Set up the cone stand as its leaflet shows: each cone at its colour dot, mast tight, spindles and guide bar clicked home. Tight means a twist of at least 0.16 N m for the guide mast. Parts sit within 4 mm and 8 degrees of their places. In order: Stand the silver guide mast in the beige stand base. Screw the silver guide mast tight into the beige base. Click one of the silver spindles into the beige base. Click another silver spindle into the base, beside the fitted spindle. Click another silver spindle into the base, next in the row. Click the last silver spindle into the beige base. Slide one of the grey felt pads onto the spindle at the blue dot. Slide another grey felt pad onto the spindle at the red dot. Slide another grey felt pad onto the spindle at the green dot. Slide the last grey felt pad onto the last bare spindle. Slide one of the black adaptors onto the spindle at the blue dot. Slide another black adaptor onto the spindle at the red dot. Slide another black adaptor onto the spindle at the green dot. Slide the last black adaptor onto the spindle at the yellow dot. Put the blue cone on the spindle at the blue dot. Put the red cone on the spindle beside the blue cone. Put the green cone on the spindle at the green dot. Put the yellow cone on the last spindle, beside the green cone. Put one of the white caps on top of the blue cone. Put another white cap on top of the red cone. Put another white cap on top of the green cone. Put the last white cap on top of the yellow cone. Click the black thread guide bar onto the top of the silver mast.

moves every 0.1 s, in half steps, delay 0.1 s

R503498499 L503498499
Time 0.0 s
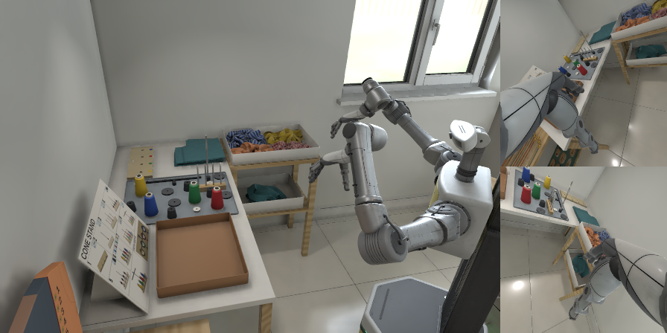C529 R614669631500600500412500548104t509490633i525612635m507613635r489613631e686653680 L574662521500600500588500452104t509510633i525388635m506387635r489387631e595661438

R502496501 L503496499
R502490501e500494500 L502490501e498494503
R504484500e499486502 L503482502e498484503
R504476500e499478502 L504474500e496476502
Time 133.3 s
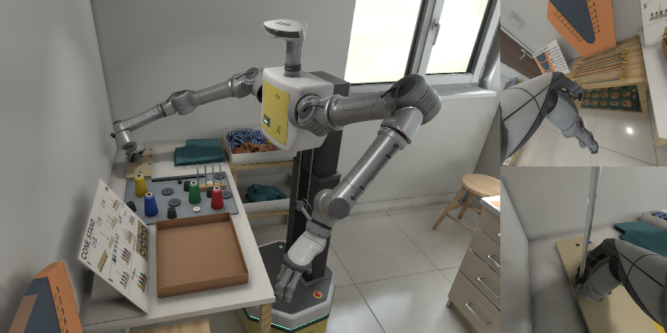C529 R343725676459588523549500587024t515529634i526569635m508568638r489545560e421642669 L535682425500600500566500575104t509510633i525388635m506387635r489387631e605568468

R500498507497430501500t499495500i500505500m500504499r500500502
R500498507497432501500t499497500i500506501m500505498r500499506
R502500504498456499500t500499500m499507496r500499507
R503500502500482500500t500501500i500501500m499503498r500499506
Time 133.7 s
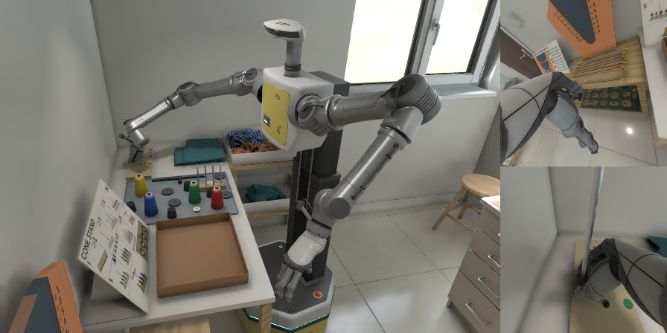C529 R342725676453588501503500600032t514525634i526574635m507572637r489545563e426636689 L535682425500600500566500575104t509510633i525388635m506387635r489387631e605568468

Ri500499500r500499505
Rt500501500m500498501r500499504
hold
hold
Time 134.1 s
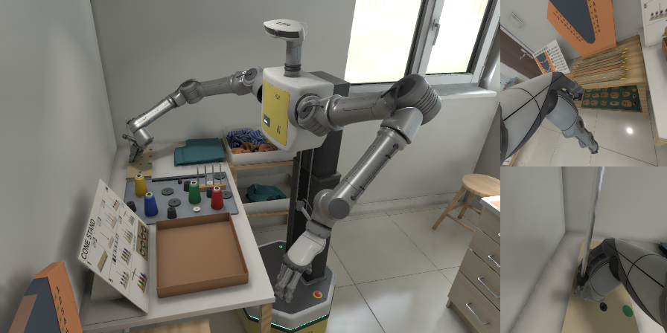C529 R342725676453588498495500600033t515526634i526575635m507575635r489543570e427635692 L534682425500600500566500575104t509510633i525388635m506387635r489387631e605568467

hold
R502498504
hold
hold
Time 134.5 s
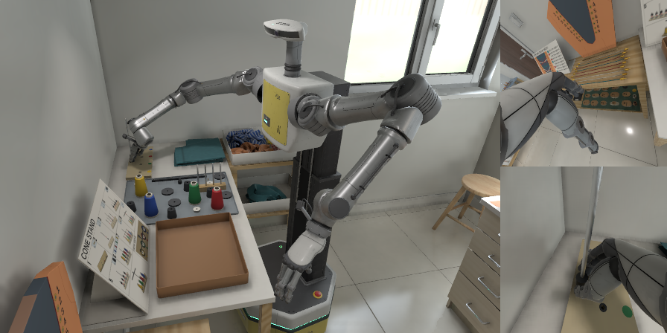C529 R342725676453588498495500600032t515527634i526574635m507574635r489543571e428635692 L535682425500600500566500575104t509510633i525388635m506387635r489387631e605568468

Rm500499500
R502498501500502500500t501503500i500496500m500495500
Rt501504500m500495500
Ri500496500m500495500
R500500500500502500500t501503500i500495500m500495500
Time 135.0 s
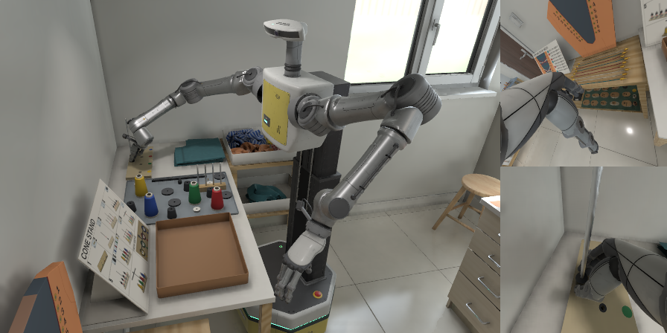C529 R342725676453588498496500600026t515529634i526572635m507571636r489543571e427635692 L535682425500600500566500575104t509510633i525388635m506387635r489387631e605568468

Rt500499500m500495500
R502498501i500495500m500500499
R503498499500504500500t500506499i499497499m500496498
R501500498500512500500t502521494i498491497m500489495r500501498
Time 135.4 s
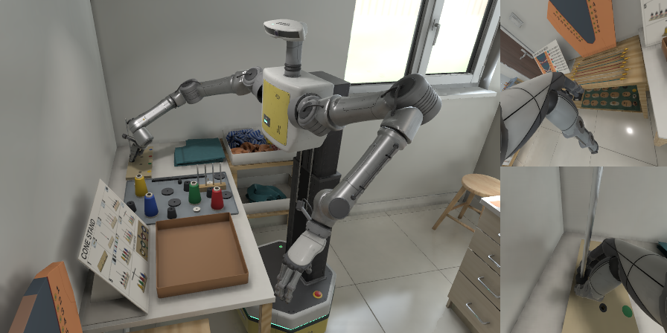C529 R342725677453588499497500600023t515529634i526568636m507568636r489543571e427635692 L535682425500600500566500575104t509510633i525388635m506387635r489387631e605568468

R502498497500522500500t504534487i497484493m499482492r500500497
R502498497500530500500t504534486i497483493m499482492r500500497
R500498496500534500500t503534486m498481491r500500497
R502498497500536500500t504535485i497482493m498480490r500500497
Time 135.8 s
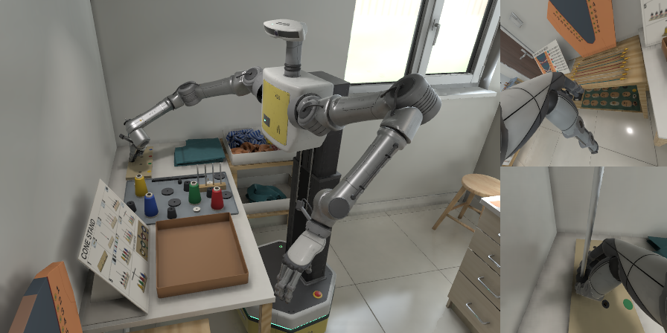C529 R342726676453588506512500599019t516532633i525566635m507568635r489543568e425637686 L534682425500600500566500575104t509510633i525388635m506387635r489387631e605568468

R500498496500538500500t503534485m499479490r500500497
R503498495500538500500t503534485r500501497
R503498495499536502500t503533486r500501497
R502498497499532502500t503533486r500501497
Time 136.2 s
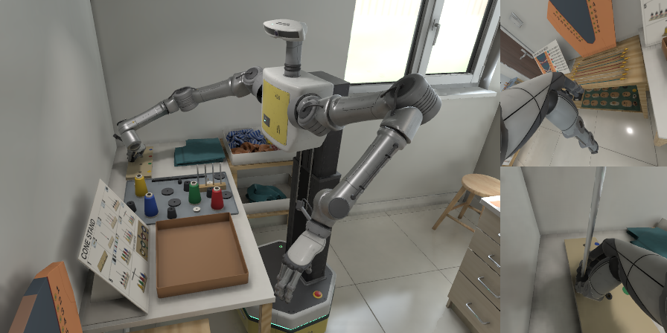C529 R342726676457589518538500593018t516533633i526566635m508569636r489544565e422641675 L534682425500600500566500575104t509510633i525388635m506387635r489387631e605568468

R502498497500528500500t503533486m497478489r500501497
Rt503533486m496477489
Rt503533486m496477488r500501498
R506498499500504500500t503533486r500501499
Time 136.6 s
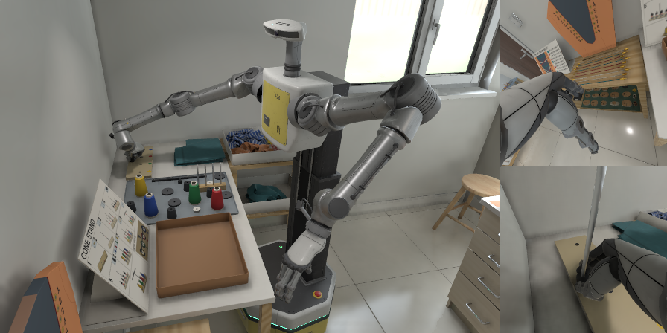C529 R342726676461589525553500585018t516534633i527566635m508569636r489545561e420642664 L534682425500600500566500575104t509510633i525388635m506387635r489387631e605568468

Rt503533486
Rt503533486m501478489
R504496500500500500500t502533486
Rt502533486
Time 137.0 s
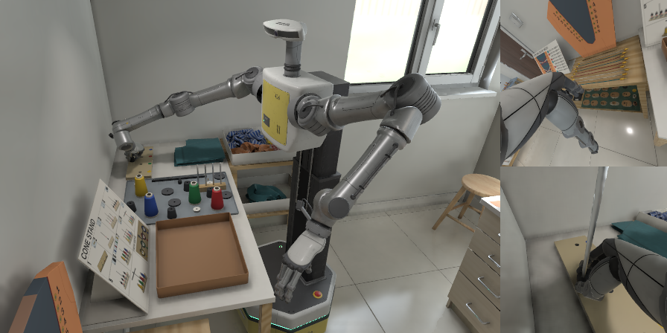C529 R342726676461589525554500584017t516534633i526566635m505568635r489546560e420642663 L534682425500600500566500575104t509510633i525388635m506387635r489387631e605568468

Rt502533486
Rt502533486
R503498502500500500500t502533486
Rt502533486
Rt502533486
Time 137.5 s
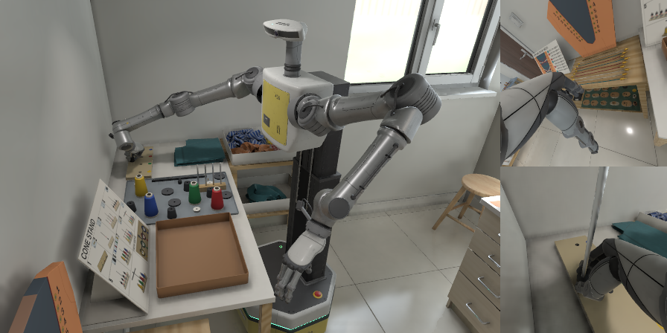C529 R342726676461589525553499585017t516534633i526566635m507568635r489546560e420642663 L535682425500600500566500575104t509510633i525388635m506387635r489387631e605568468

Rt502533486
R503498502500500500500t502533486
Rt502533486
Rt502533486
Rt502533486
Rt502533486
Rt500519494i498490497m499487495
Rt500502500i500499500m500499500
Rt500499500i500501500m500501500
hold
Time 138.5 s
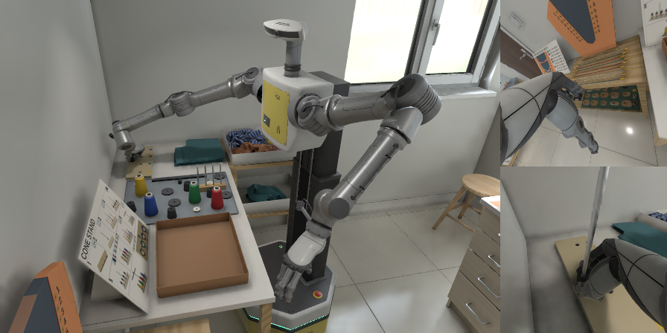C529 R342726676461589525553499585020t516532634i527566635m506569636r489546560e420642663 L535682425500600500566500575104t509510633i525388635m506387635r489387631e605568468

Rt500500499i499501499m500501499
Ri500501500
R502498501t500497500i500504500m500504500
Rt499495500i500508500m500506500r500498505
Rt499494501i499507500m500504500r500497507
Rt499497501i499504500r500497507
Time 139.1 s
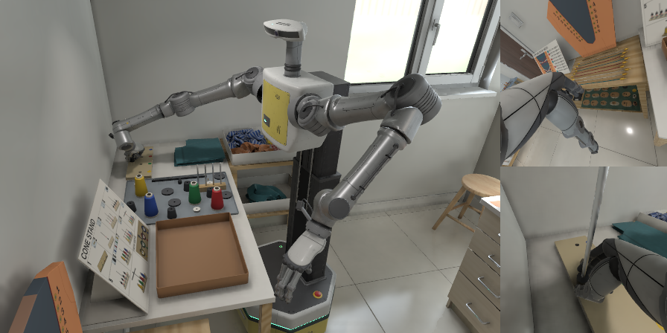C529 R342726676462589525553499585031t515527633i526573635m506575635r489545563e420642663 L535682425500600500566500575104t509510633i525388635m506387635r489387631e605568468

Rt500500501r500499506
Rr500500504
hold
Rr500500502
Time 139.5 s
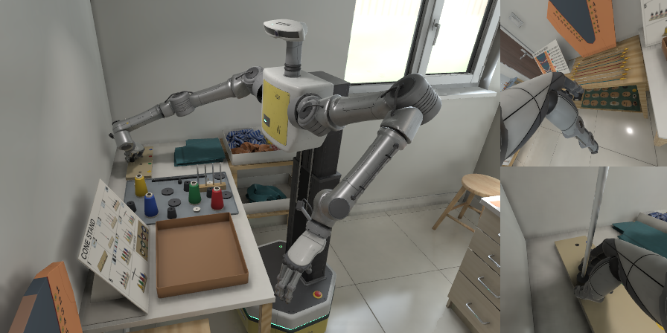C529 R342726676461589525553499585033t515526634i525575635m506575635r489543570e420642663 L535682425500600500566500575104t509510633i525388635m506387635r489387631e605568468

Rr500500501
hold
hold
R503498499499504502500
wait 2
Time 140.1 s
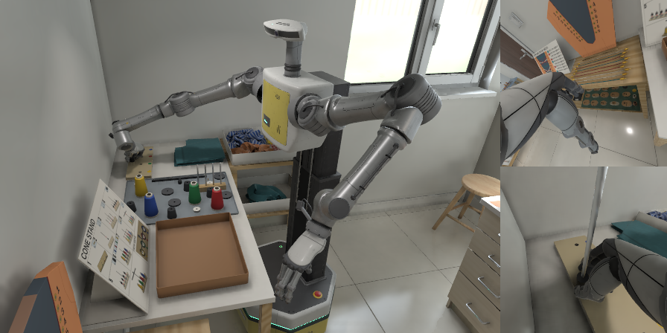C529 R342726676461589525555500584033t515526634i525575635m506575635r489543571e420642662 L535682425500600500566500575104t509510633i525388635m506387635r489387631e605568468

hold
R504498500499498502500t500502500
R506498499499496502500t500501500i500499500m500499500
R504498500500490500500
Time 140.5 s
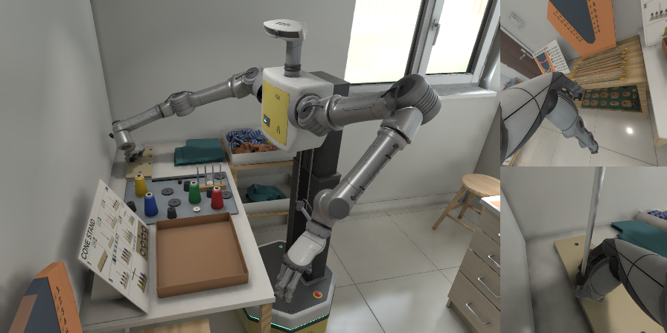C529 R342726676461588525554500584032t515527634i525575635m506575635r489543571e420642663 L535682425500600500566500575104t509510633i525388635m506387635r489387631e605568468

R503498502500480500500
R503498507500458500500
R505498510500436500500
R506498509500430500500
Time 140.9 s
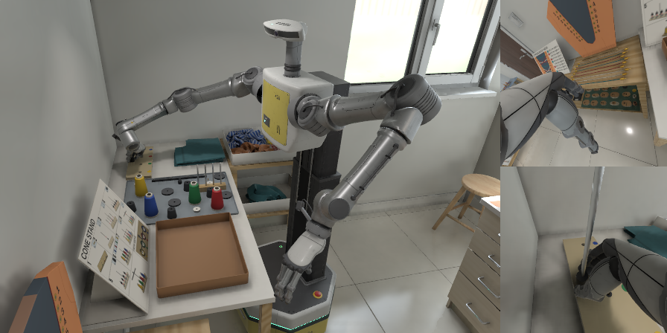C529 R342725675456588515532500595031t515527634i525574635m506574635r489543571e422640674 L534682425500600500566500575104t509510633i525388635m506387635r489387631e605568468

R507500507499438502500
R504500505497462501500
R502498501498486499500
R500498500
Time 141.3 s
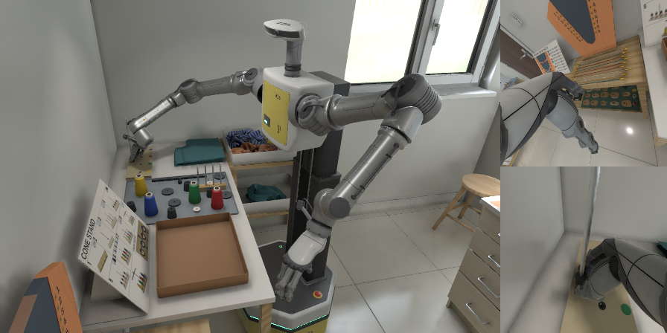C529 R343726676453588498495500600031t515527634i525574635m506574635r489543571e427635692 L535682425500600500566500575104t509510633i525388635m506387635r489387631e605568468

hold
hold
hold
Rt501503500i500497500m500497500
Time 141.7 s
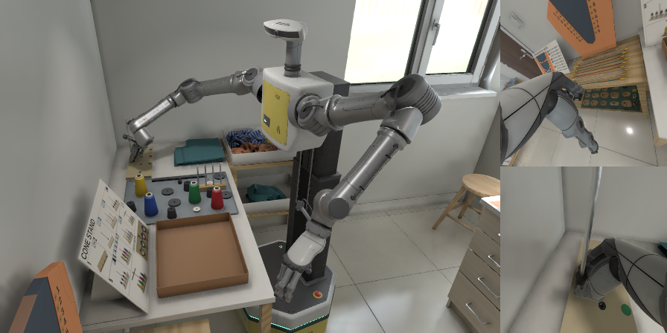C529 R343726676453588498495500600031t515527634i525574635m506574635r489543571e427635692 L534682425500600500566500575104t509510633i525388635m506387635r489387631e605568468

Rt501505500i500496500m500495500
R500498500500502500500i500496500
Rt501504500i500496500m500495500
R503498499500502500500t501504500i500501500m501500500
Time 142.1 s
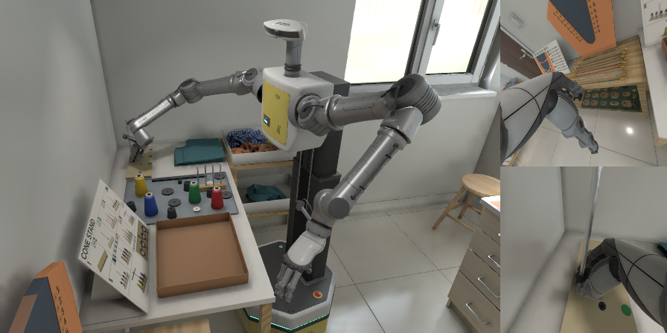C529 R343725676453588498496500600023t515532634i526571635m506571636r489543571e427635692 L535682425500600500566500575104t509510633i525388635m506387635r489387631e605568468

Rt500501500i500499500m500499500
R500498500500502500500t501514496i499493498m500493497r500500499
R500498500500504500500t503527489i498484495m499484493r500500497
R500498500499512502500t504537483i497480493m499480491
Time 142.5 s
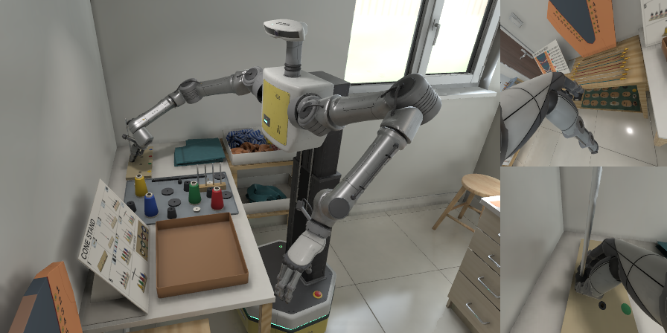C529 R343725676453588499497500600022t516533634i526571636m507571636r489543571e427635691 L535682425500600500566500575104t509510633i525388635m506387635r489387631e605568468

R500498500499522502500t504535484m499480491r500500497
R501498498500530500500t504535484i497481493m499480491r500500497
R501496498500536500500t504535484r500500497
R498496499500538500500t504535484r500500497
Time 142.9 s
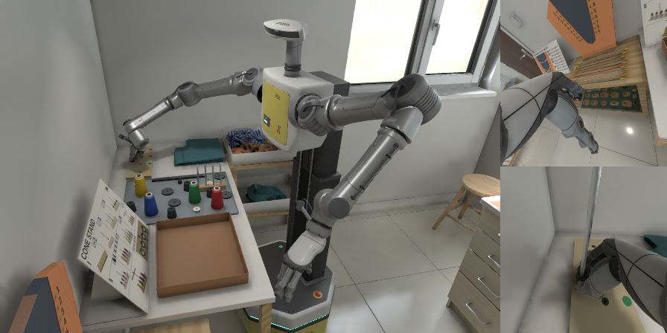C529 R343726675454588507515500599018t516535634i526570635m506569635r489543567e425637686 L535682425500600500566500575104t509510633i525388635m506387635r489387631e605568468

R498496499500538500500t504535484i496480493r500501497
R500496500502536501500t504535484r500501497
R502498501502534501500t504535484i496481493r500501497
R502496501499532502500t504535484r500501498
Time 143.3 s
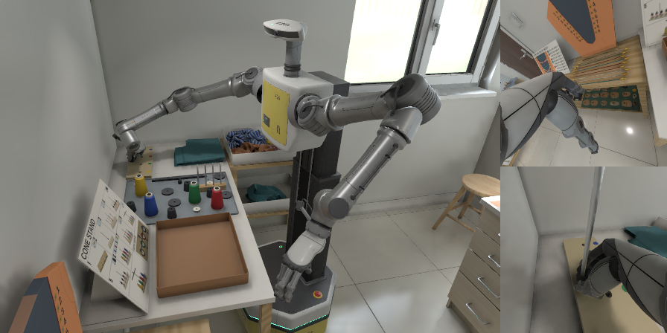C529 R342726675457588519540500592018t516535634i527568635m506570636r489544563e422640675 L534682425500600500566500575104t509510633i525388635m506387635r489387631e605568468

R504496500499528502500t504535483r500501498
R506496501500518500500t504535484m500479490r500502499
Rt504535484i496484494
Rt504535484m499479490r500501499
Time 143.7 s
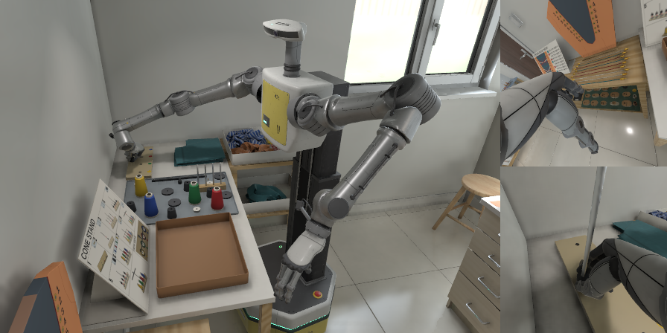C529 R342726676461588525553500585017t516535634i527567635m507570636r489546561e420641664 L534682425500600500566500575104t509510633i525388635m506387635r489387631e605568468

Rt504535484
R504496500500500500500t504535484
Rt504535484
Rt504535484
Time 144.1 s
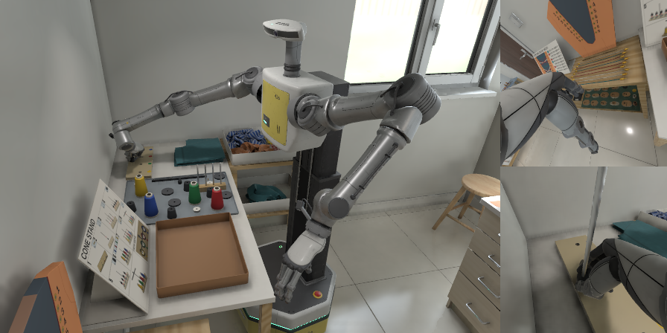C529 R341726676460589524553500585017t516535634i526567635m506570636r489546560e420641664 L534682425500600500566500575104t509510633i525388635m506387635r489387631e605568468

Rt504535484
Rt503530487i497486495m500481492
Rt501513496i499494498m500492497
Rt500499500i500501500m499500500
Rm499500500
Ri499501500m500501500
Rt500500499
